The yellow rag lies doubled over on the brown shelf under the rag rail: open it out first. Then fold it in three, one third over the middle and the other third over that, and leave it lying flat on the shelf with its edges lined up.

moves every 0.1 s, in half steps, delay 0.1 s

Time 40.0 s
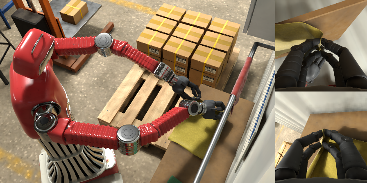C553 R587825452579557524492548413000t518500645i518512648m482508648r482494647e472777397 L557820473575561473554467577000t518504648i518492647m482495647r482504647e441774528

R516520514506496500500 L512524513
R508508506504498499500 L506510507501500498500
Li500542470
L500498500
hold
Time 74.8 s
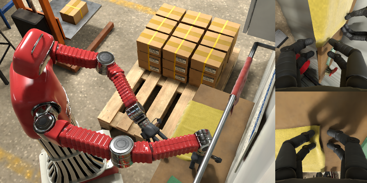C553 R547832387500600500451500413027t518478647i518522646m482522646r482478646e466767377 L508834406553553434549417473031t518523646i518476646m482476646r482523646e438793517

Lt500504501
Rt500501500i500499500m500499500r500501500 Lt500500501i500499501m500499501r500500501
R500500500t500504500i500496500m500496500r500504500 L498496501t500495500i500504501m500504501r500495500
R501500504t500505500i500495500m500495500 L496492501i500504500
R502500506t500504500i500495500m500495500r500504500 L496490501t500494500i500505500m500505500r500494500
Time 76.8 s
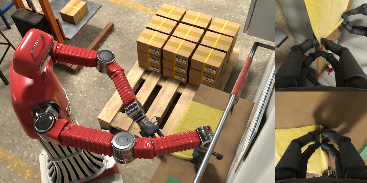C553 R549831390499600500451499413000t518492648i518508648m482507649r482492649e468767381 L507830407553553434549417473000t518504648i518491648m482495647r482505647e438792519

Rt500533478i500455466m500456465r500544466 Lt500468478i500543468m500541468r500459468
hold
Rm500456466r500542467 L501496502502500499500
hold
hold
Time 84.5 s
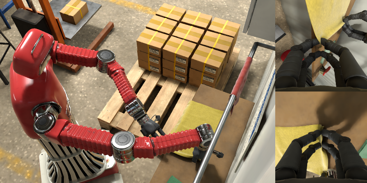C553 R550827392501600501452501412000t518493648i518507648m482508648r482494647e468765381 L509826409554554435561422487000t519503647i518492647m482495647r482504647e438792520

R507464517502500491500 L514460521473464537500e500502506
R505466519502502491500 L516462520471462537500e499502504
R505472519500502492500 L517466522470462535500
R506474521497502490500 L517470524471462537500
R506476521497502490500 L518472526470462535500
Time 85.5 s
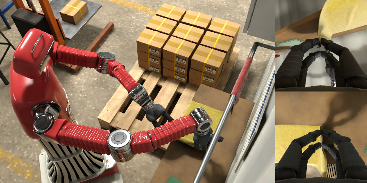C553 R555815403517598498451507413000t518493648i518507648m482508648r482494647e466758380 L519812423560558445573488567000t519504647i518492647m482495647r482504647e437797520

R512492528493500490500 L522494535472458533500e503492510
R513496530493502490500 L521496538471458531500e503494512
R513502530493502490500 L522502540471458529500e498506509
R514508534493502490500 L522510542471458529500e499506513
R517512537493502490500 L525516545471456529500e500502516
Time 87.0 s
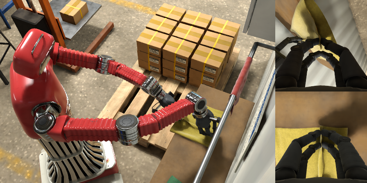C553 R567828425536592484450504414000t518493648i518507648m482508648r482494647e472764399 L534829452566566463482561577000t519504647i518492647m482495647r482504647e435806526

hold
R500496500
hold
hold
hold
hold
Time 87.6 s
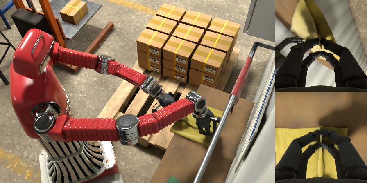C553 R567828426536592484450504414000t518493648i518507648m482508648r482494647e472764399 L534829452566566463482561577000t519504647i518492647m482495647r482504647e435806526

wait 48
R501496502498498501500t501532479i500457468m500457467r500540470 L499496498t500470479i500541470m500540469r500461470
R502496506500494500500t501519488i500472482m500471481r500525483 L499494496t500483488i500527483m500525482r500475483
R502498506510492499500t501494497i500501496m500501495r500497497 Lt500509497i500499496m500496496r500505496
R503496503520492497500t501478499i500521499m500521498r500478500 L497496503t500523500i500479500m500476500r500524500
R504496505527490494500t500476500i500525500m500524499r500474501 L496496507t500527500i500475501m500475501r500525501
R505496509532488495500i500523501m500522501r500477501 L494498514t500520501i500478502
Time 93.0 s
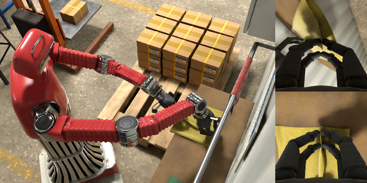C553 R568828427538592494455513412020t519480646i518516646m482517646r482484646e471765394 L534828452566566463482561577019t519519646i518484645m482484646r482516645e435806527

R507494510534490495500t500494500i500510500m500509500r500490500 L490498517t500507500i500491500
R508494512536490494500i500502500m500502500r500498500 L485496521i500498500m500497500
R508492514533490493500t500501500r500501500 L482492524t500499500
R508492514529492492500 L478492527t500499500
R509490516524494491500 L478488525
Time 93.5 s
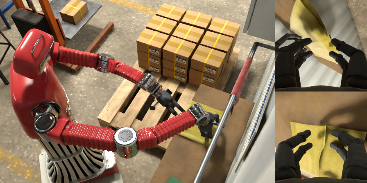C553 R570827432541588525465541416045t518469647i518531647m482531646r482469647e469770386 L531828457566566463482561577046t519531646i518469646m482470647r482530646e433809534

R509492516523494492500 L476484525
R509492518518494491500 L476482525
R507492519514496492500 L477482523
R505490517510498493500 L480482518
R503492512507498494500 L484484511
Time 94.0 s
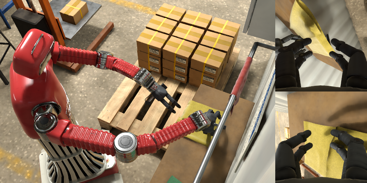C553 R573825436545580540471556422045t518469647i518530647m482531646r482469646e469774384 L526825463566566463482561577045t519531646i518469646m482470647r482530646e432811540

R502492506505498495500 L489490505
hold
hold
hold
R504486505493500496500t500504500i500497500m500497500r500503500 L508496508495496504500t500504500i500496500m500496500r500504500
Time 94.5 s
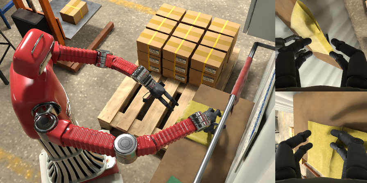C553 R573825438547577544474559424045t518469647i518530647m482531646r482469646e469775383 L524823465566566463482561577045t519531646i518469646m482470647r482530646e431812542

R511478509485500490500t500505500i500495500m500496500r500505500 L518498518488490510500t500505500i500495500m500494500r500506500
R518476520477500484500t500505500i500495500m500496500 L526504526485486513500t500505500i500495500m500495500
R521486523470500481500t500505500i500495500m500496500r500505500 L528508527484484511500e502496499
R523488529467498480500t500504500i500495500m500496500r500505500 L530510527484484511500
R525494530467498480500i500497500m500496500e513478553 L534508532483482513500
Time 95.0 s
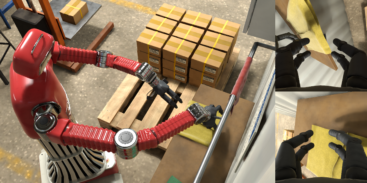C553 R578821442556577529481547414032t518476647i518525647m482526646r482475646e471769391 L530825470564567462469567567055t519536646i518464646m482465647r482535646e431811542

R526498532468500482500t500503499i500496499m500496499r500504499 L531510529485484513500
R526498532468500482500t500508498i500490497m500490498r500510497 L532510526484484511500
R526500532467498480500t500499500i500500501m500499500r500500501 L533512528484484511500
R525504528467500480500t500497501i500503501m500501501r500498501 L534512526484484511500
R523512529466500483500t500496501 L537516521487484512500
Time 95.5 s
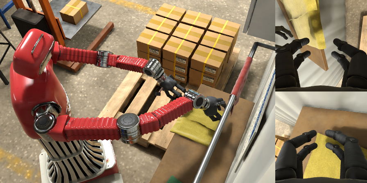C553 R586821450569572508489522403022t518481646i518519646m482519645r482481646e473768408 L539829478562568461452572550056t519536646i518464646m482464647r482536646e433809539

R518516528468500484500i500502500 L537518514487484512500
R512520521473500487500 L531520508488486510500
R506516513481500491500 L525516499490488507500
R500510508490500494500 L514508498
R499500502497502497500
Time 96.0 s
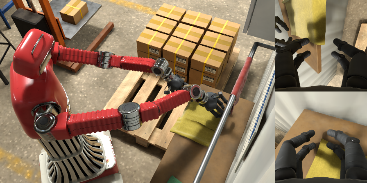C553 R590826455577563493490500400027t518478646i518522646m482521646r482478646e473773421 L547834480560570461440572535056t519536646i518464646m482464647r482536646e435804532

hold
hold
hold
hold
R499496498
R499496496
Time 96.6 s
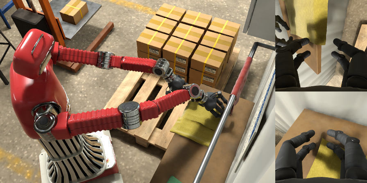C553 R590826455578562492489500401027t518478646i518522646m482521646r482478646e473773422 L547834481560570461440572535056t519536646i518464646m482464647r482536646e435804532

hold
hold
hold
R496500501 L503504497500498500500
R496504499500498500500 L509510493
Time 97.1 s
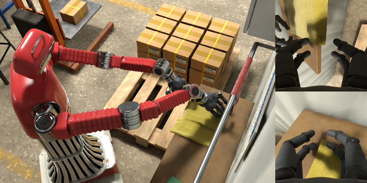C553 R590827455578562492489500401027t518478646i518522646m482521646r482478646e473773421 L548835481561570462440572535056t519536646i518464646m482464647r482536646e435804531

R496506499 L516508489
R498504499 L521502488
R499502502 L525498485
R498502501 L523498485
L518496489
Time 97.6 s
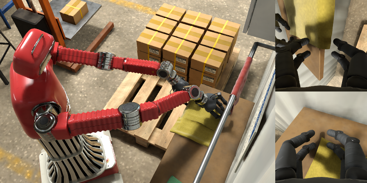C553 R589829455578563493490500400027t518478646i518522646m482521646r482478646e473774421 L554837477561570461440572535056t519536646i518464646m482464647r482536646e438794521

R498500499 L509494493
L501496498
hold
Rm500501500
Rr500499500
Rt500501500i500499500m500499500r500501500 L498496501t500498500i500502500m500502500r500499500
R497498497t500505500i500495500m500496500r500504500 L497492503t500495500i500505500m500505500r500495500
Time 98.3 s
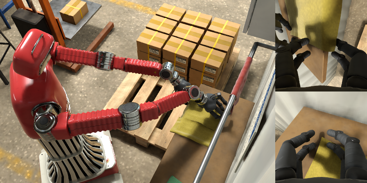C553 R589829455578562493490500400027t518478646i518522646m482521646r482478646e473774421 L555837476561570462440572535056t519536646i518464646m482464647r482536646e439788516

R496498495 L489492505499500498500
R498498492t500505500i500495500m500496500r500504500 L485494506t500495500i500505500m500505500r500495500
R498498494t500505500i500495500m500496500r500504500 L485496506t500495500i500505500m500505500r500495500
R498498492t500505500i500495500m500496500r500505500 L488490503t500495500i500505500m500505500r500495500
R497498490t500505500i500495500m500496500 L488492503t500495500i500505500m500505500r500495500
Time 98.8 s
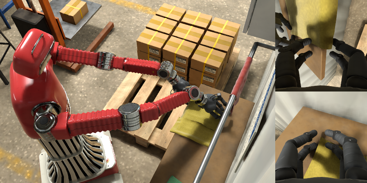C553 R589829454578563493490500400015t518485646i518516647m482517646r482482646e473773420 L553835478561569462440572535043t519529646i518470646m482470647r482530646e438796523

R497498490t500505500i500495500m500496500r500505500 L493492504t500495500i500505500m500505500r500495500
R497498490t500505500i500495500m500496500r500505500 L495492504t500495500i500505500m500505500r500495500
R497498490t500505500i500495500m500496500r500505500 L494492502t500495500i500505500m500505500r500495500
R498498492t500505500i500495500m500496500r500505500 L494492502t500495500i500505500m500505500r500495500
Rt500505500i500495500m500496500r500505500 L494492502t500495500i500505500m500505500r500495500
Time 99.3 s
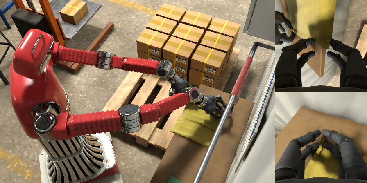C553 R589829452578563493490500400000t518493647i518508647m482511646r482488647e473772417 L551834479561569462440572535026t519521646i518478646m482478647r482522646e437800527

Rt500505500i500494500m500496500r500506500 L494490502t500495500i500505500m500505500r500495500
Rt500506499i500493499m500496500r500506499 L494492502t500495500i500505500m500505500r500495500
Rt500505499i500492498m500495500r500506499 L496492501t500496500i500505500m500505500r500495500
Rm500494500r500507499 L496492501t500496500i500505500m500505500r500495500
Rm500493499 L495492504t500496500i500505500m500505500r500495500
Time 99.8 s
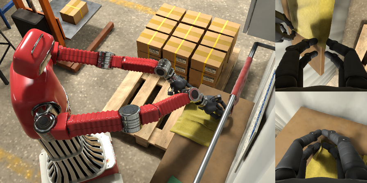C553 R589828452578563493490500400000t518495648i518507649m482508647r482491648e473772417 L550833479561569462440572535012t519513646i518485647m482486647r482515646e437801529

R501496498t500508497i500490496m500493497r500508497 L495492504t500496500i500505500m500505500r500495500
R501494498t500517491i500476487m500479488r500522488 L496492501t500496500i500505500m500505500r500495500
R499490498t500527484i500463476m500466478r500535477 L496492501t500496500i500505500m500505500r500495500
R498486499t500532477i500455465m500458468r500543467 L494492502t500495500i500505500m500505500r500495500
R498484499499500498500i500455465m500458468 L494492502t500495500i500506500m500505500r500495500
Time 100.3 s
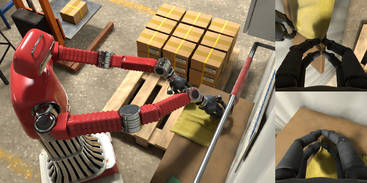C553 R589828452578563493490500400000t518497648i518507648m482507647r482492648e473771416 L549831480561569462440572535000t519508647i518491647m482493647r482508647e436801531

R498488501t500531478 Lt500494500i500507500m500506500r500494500
Rt500530479 Lt500493499i500506498m500507499r500493499
Lt500490495i500514493m500512494r500488494
Lt500478488i500531482m500529483r500471483
Lt500468479i500544468m500541469r500459469
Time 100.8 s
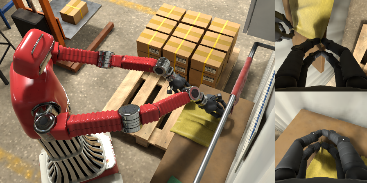C553 R589826452578562493490500400000t518498647i518507648m482506647r482492647e473771416 L549831480561569462440572535000t519506648i518491648m482495648r482505648e436802531

Lt500466477i500547465m500543466r500457466
Lr500458467
Li500546466
hold
hold
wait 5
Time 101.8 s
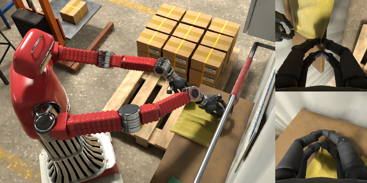C553 R589826452578562492490500400000t518498647i518507648m482506647r482492647e473771416 L549831480561569462440572535000t519506648i518492648m482495648r482504647e436802531

hold
hold
hold
hold
hold
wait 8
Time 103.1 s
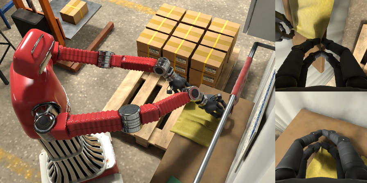C553 R589826452578562492490500400000t518498647i518507648m482506647r482492647e473771416 L549831480561569462440572535000t519506648i518492648m482495648r482504647e436802531

hold
hold
hold
hold
hold
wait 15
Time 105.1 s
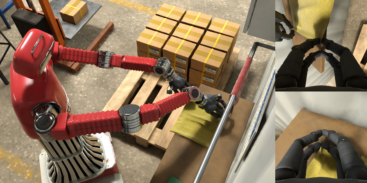C553 R589826452578562492490500400000t518498647i518507648m482506647r482492647e473771416 L549831480561569462440572535000t519506648i518492648m482495648r482504647e436802531

hold
hold
hold
hold
hold
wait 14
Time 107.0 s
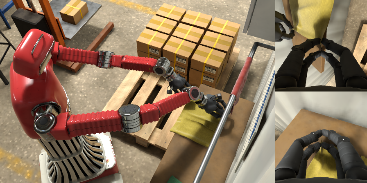C553 R589826452578562492490500400000t518498647i518507648m482506647r482492647e473771416 L549831480561569462440572535000t519506648i518492648m482495648r482504647e436802531

hold
hold
hold
hold
hold
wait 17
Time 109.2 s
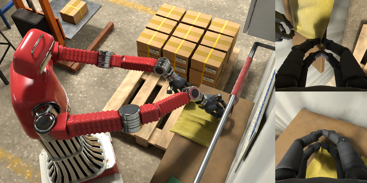C553 R589826452578562492490500400000t518498647i518507648m482506647r482492647e473771416 L549831480561569462440572535000t519506648i518492648m482495648r482504647e436802531

hold
hold
hold
hold
hold
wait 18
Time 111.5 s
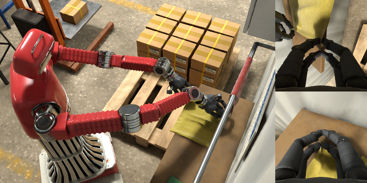C553 R589826452578562492490500400000t518498647i518507648m482506647r482492647e473771416 L549831480561569462440572535000t519506648i518492648m482495648r482504647e436802531

hold
hold
hold
hold
hold
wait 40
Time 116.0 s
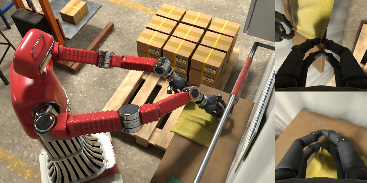C553 R589826452578562492490500400000t518498647i518507648m482506647r482492647e473771416 L549831480561569462440572535000t519506648i518492648m482495648r482504647e436802531

hold
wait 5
R496486493501504502500 L496480493512514492500
R492474488501510502500 L496464485524530483500
R491466484501512502500 L492456477533538476500
R489466482499514504500 L489458476537542475500
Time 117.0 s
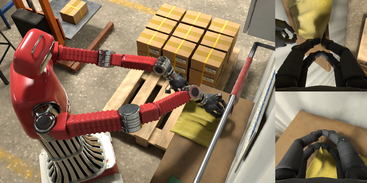C553 R588822449577563488485500401000t518498647i518507648m482506647r482492648e473768415 L548825477562568461456571555000t519506648i518492648m482495648r482504647e437799531

R488470480499514504500 L489460474536542473500
R488470480501514504500r500542468 L488460472534542474500
R485472477501516504500 L485464469534544474500
R485474475501516504500 L483464468536544471500
R485476475501516504500 L481470468536542471500
